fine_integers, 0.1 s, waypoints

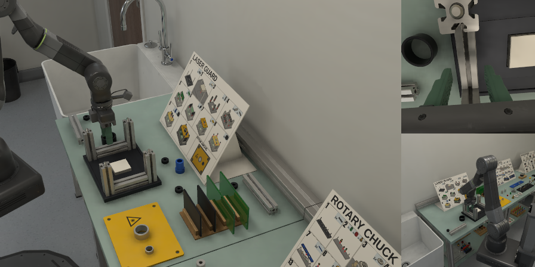R 380 -222 965, 0 0 -100, -34 -94 0, 44. Base. Camera -377 -1413 1923, 59 58 -57, 70 -72 -1
37994,-22245,96472,30914,-5480,76,4383,0,0,0

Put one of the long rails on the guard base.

38047,-22304,101127,30965,-5483,77,4483,31,75,0
